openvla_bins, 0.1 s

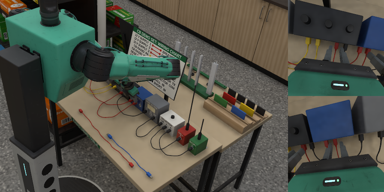R -62 20 2046, 20 63 75, 63 50 -59, 25. L -151 -50 2126, 20 62 76, 65 50 -58, 25. Base. Camera 1335, 7 -79 -60

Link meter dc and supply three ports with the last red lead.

129 134 113 127 138 136 58 119 125 124 129 119 121 58 128 128 128
